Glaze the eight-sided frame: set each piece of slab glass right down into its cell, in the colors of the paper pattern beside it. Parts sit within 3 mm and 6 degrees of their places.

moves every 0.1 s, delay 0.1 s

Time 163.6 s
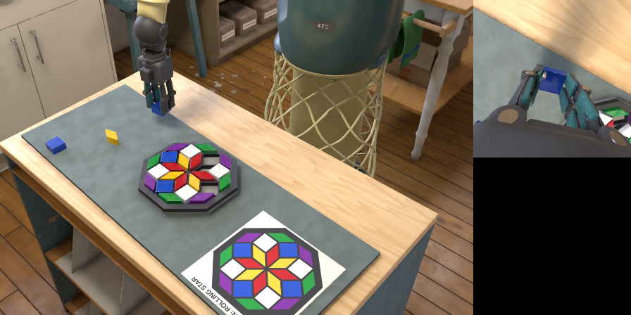C542 R445726563500600500585500447040e466557604

R533497458500485500500
R534500457500485500500
R534500457499486499500e510507481
R534500457499486499500e508508483
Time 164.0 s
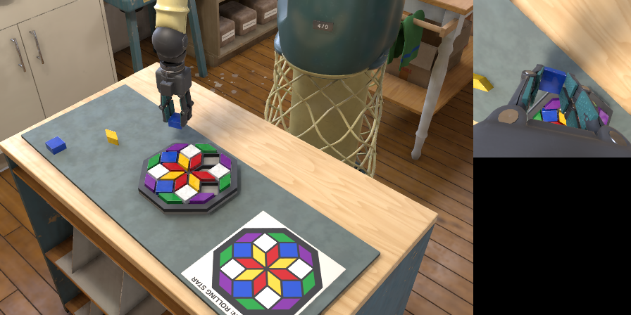C542 R460725545499600501594501467040e476558594

R534500457499486499500e511509480
R535500457499486499500e512510479
R534501458499486500500e511511479
R527503466500487500500e508511483
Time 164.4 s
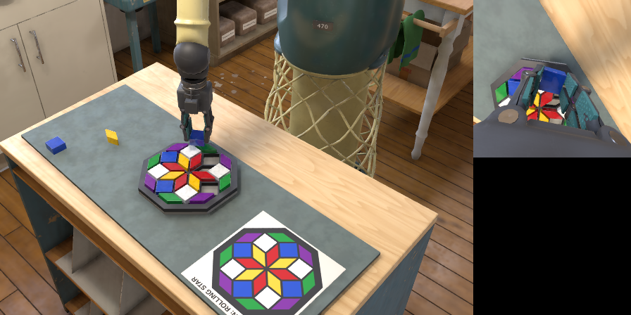C542 R475725526500600500599500488040e482562585

R519503476500490499500e503509487
R509501488499495499500
R502500497
hold
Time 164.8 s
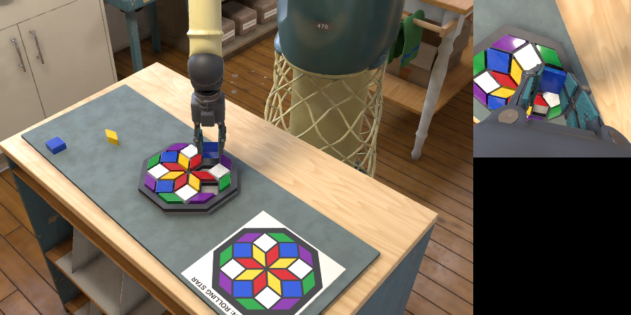C542 R482726517500600501600500500040e485565579

hold
hold
hold
R500504500
R500509499
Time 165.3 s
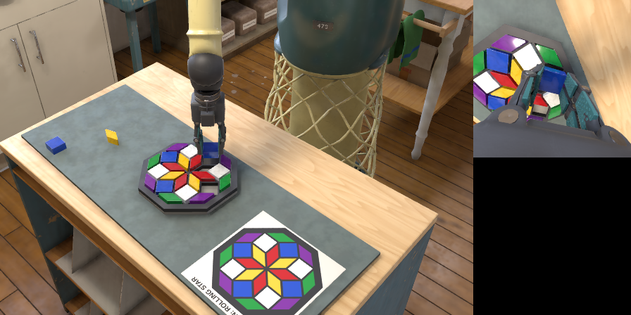C542 R482726517500600500600500500040e484565579

R500511499
R500509500
R500507500
R500506500
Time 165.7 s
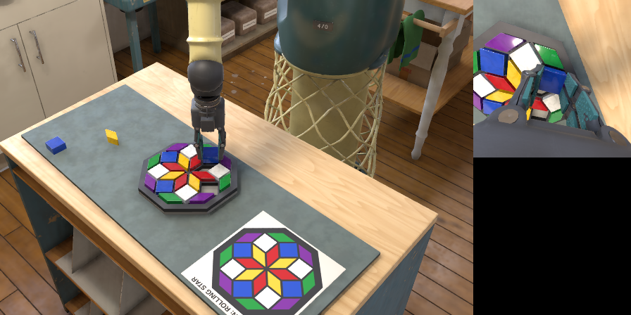C542 R482730517500600500600500500040e484568576

R500504500
hold
hold
hold
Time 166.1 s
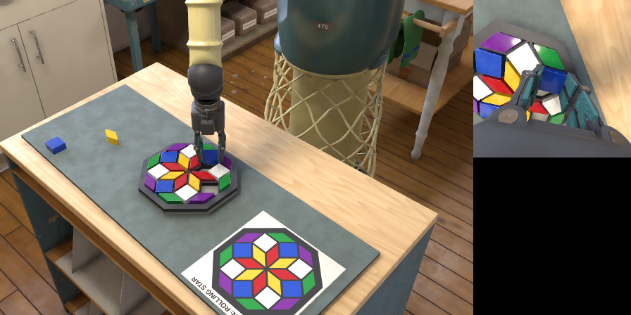C542 R482732517500600500600500500040e484569575

hold
R501500500500500500515
R501499500500500500508
R500499500
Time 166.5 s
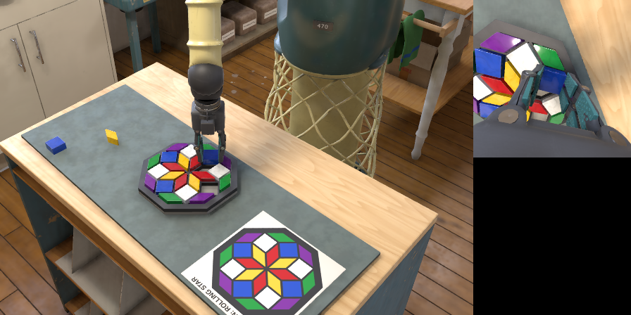C542 R482732517500600500600500500040e484569575

hold
R496496502
R489489505500498500500
R480487509500496500494
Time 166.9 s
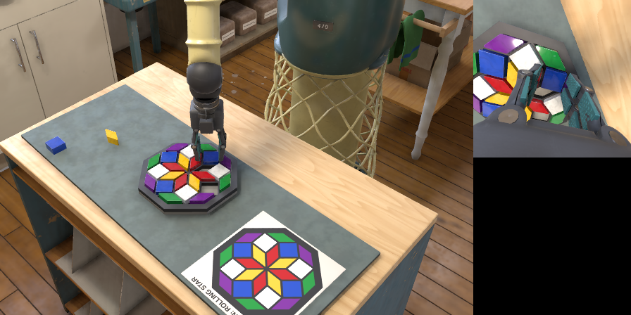C542 R480731518500600500600500500048e484569576

R471491512500494500500
R462495514500494500500
R455498517500494500500
R453500519500493500500
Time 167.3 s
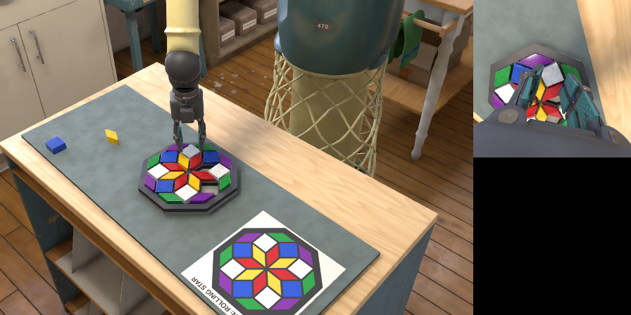C542 R466727523500600500600500509042e474566584

R452500519500493500500
R452500519500494501500
R452500518500494501500
R452499518500494501500
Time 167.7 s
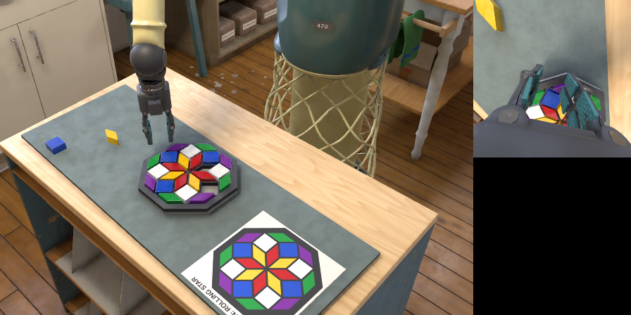C542 R444727532501600500598500519042e457568594

R452500519500494500500
R452502519501494500500e467511528
R451503518500494501500e469513526
R458505516500494501500e474512521
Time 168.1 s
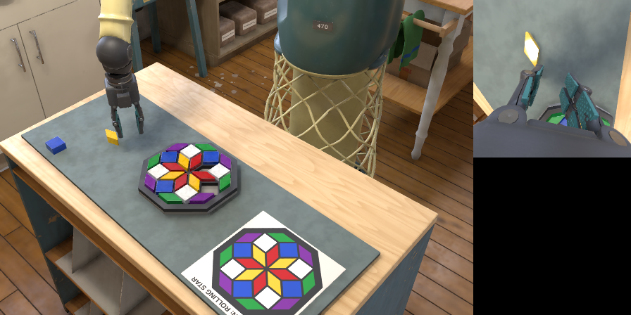C542 R423728540501600500596499528042e442572607

R468506513500495501500
R481505508500496501500
hold
R500500500
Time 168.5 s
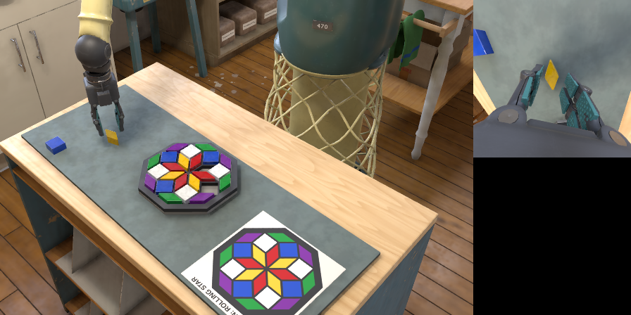C542 R410730545501600500594500535042e432577615

R501499500
hold
hold
R501507500500501500500
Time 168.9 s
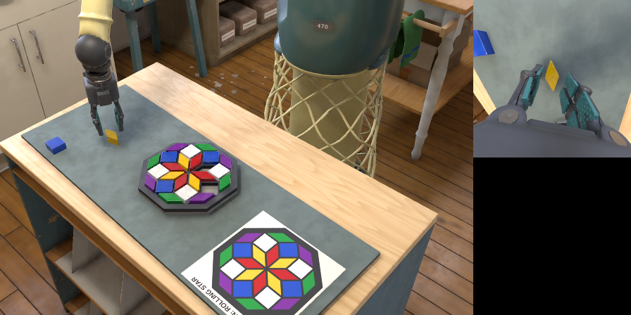C542 R410730545500600500594500535042e432577614

R501514501500502500500
R500515501
R500511500
R501506500
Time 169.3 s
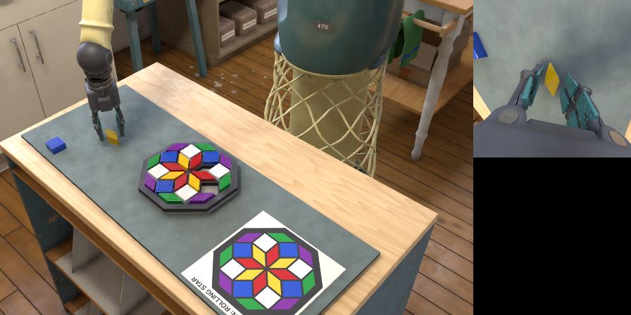C542 R410735545500600500594500533042e431579612

R501502500
hold
R501500500500500500478
hold
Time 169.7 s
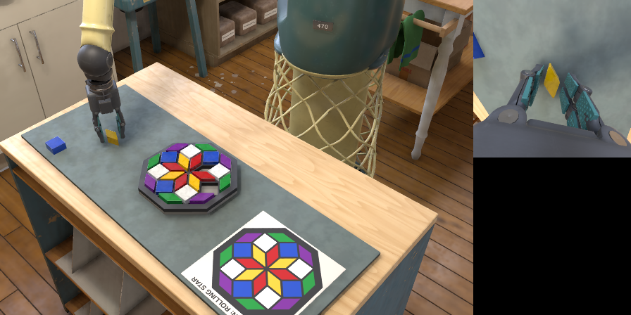C542 R410736545500600500594500533042e431580610

hold
R500499500
R500498500
R500493500
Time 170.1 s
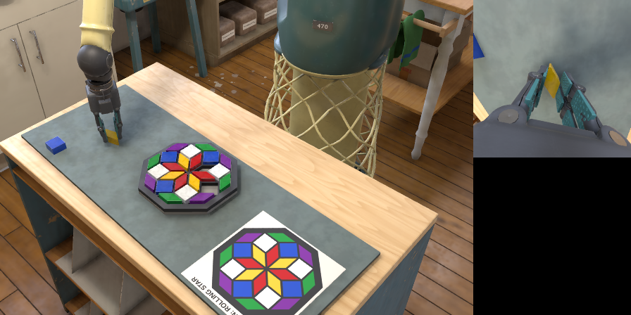C542 R410737545500600500594500533027e431580610

R502486500500499500500
R508479497500495500500
R514475493500490500500
R521479488501486500500
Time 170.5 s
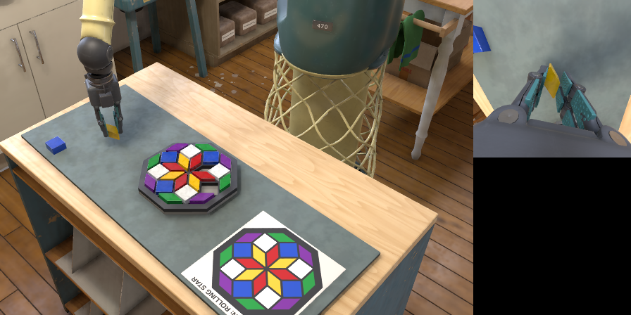C542 R411731544500600500593500536027e432577613

R528486484501482500500
R534493480500481500500
R538497479499481500500
R540499479500481500500e506502486
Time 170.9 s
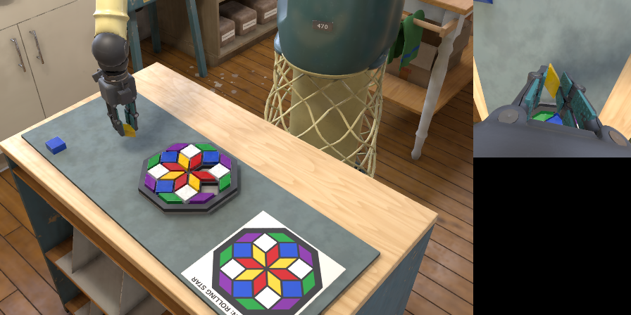C542 R425725536500600500579500562027e436574612

R541500478500481499500e505504485
R540500477499481499500e507504484
R540500478499481499500e508503483
R540499478500481500500e508504482
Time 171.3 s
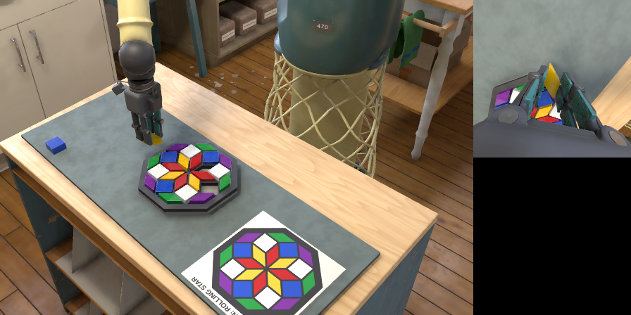C542 R441725528500600500560500580027e440575605

R540499478500481500500e508505482
R540500479500481499500e508505482
R540499478499481499500e509505481
R540500478499481499500e509507480
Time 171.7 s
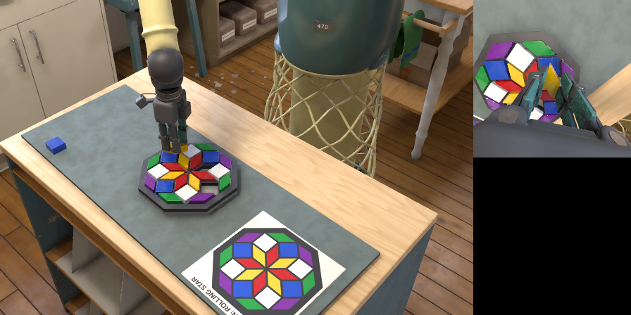C542 R458725518500600501534499594027e445577596

R538501479499481500500e509508480
R531503483500483500500e507509483
R522503488500486499500
R512501494499492499500
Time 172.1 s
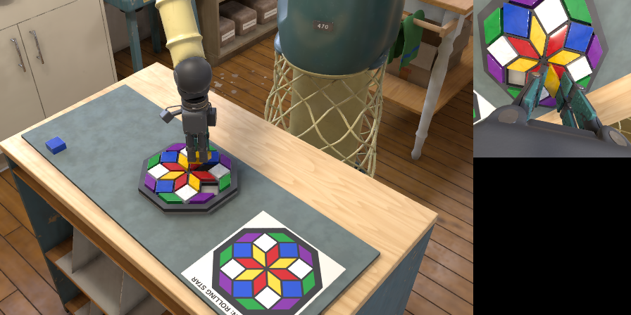C542 R476726509499600501504499600027e449580587

R503499498
hold
hold
R500505499
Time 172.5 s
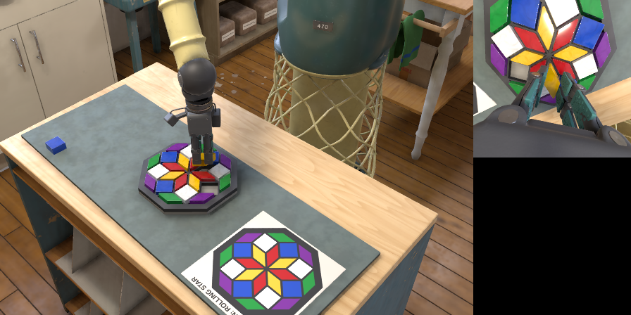C542 R477726508500600500500500600027e449581586

R500510499500499500500
R500511499
R500510500
R500507500
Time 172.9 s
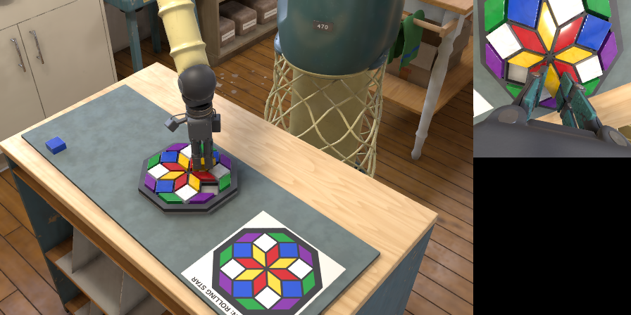C542 R477730507500600500499500600027e449583584

R501505500
R501503500
hold
hold
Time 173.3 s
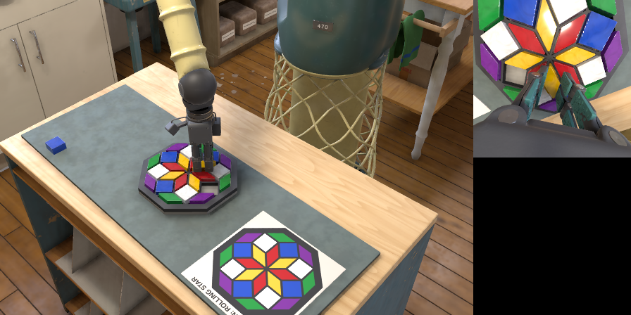C542 R477732507500600500499500600027e450584582

hold
R500499500500500500514
R500500500500500500508
hold
hold
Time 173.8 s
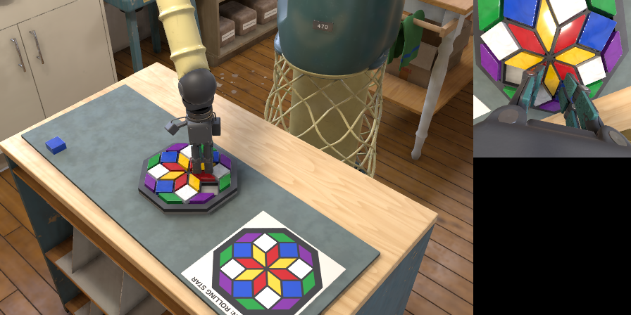C542 R477732507500600500499500600035e450584582

R496496501500502500500
R489489503500504500500
R479486506500506500520
R470490509500509500500
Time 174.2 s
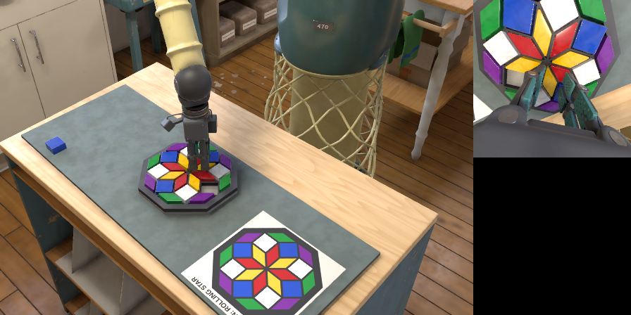C542 R474729508500600500503500600035e449583584

R462495511501510500500
R456498512501510500500
R452500513500510500500
R451501514500510501500e479504522
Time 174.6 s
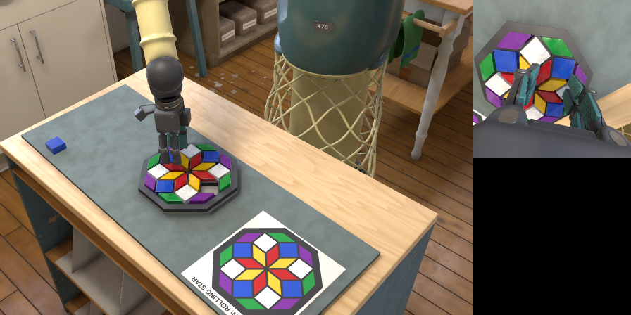C542 R459727512501600500516500599055e441582593

R452500514500511501500e480505521
R452499513500511501500
R452499513501510501500
R451500514501510500500
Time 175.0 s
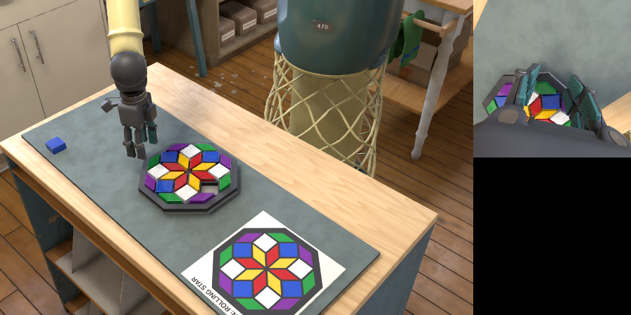C542 R434727519500600500534500594055e432584603

R452501514500510500500
R452500513500510501500
R452499513500510501500e485509518
R452499513500510501500e484510518
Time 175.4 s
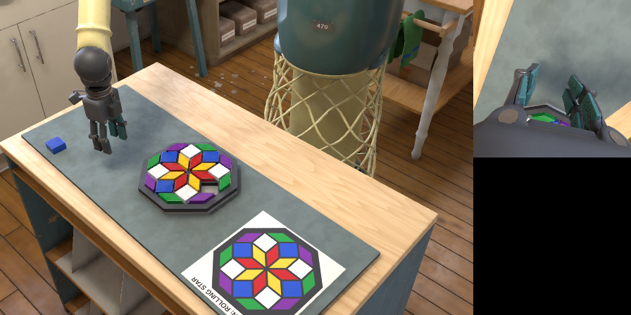C542 R412727525501600500548500588055e425587612

R452500514500510501500e486510515
R452500513500510501500e487510513
R452501513500510501500
R452503514500511500500
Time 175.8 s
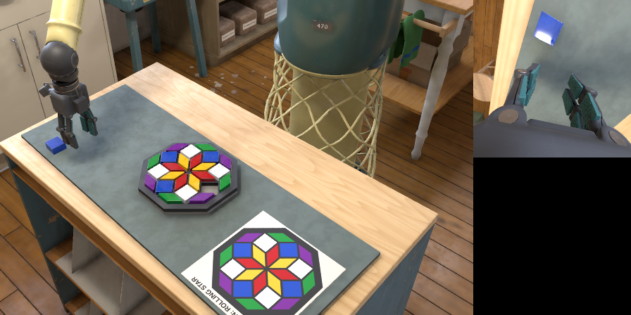C542 R390727531500600500561500579055e417592619

R458506512500510500500
R467507509501508501500
R480504505501506501500
R493501502
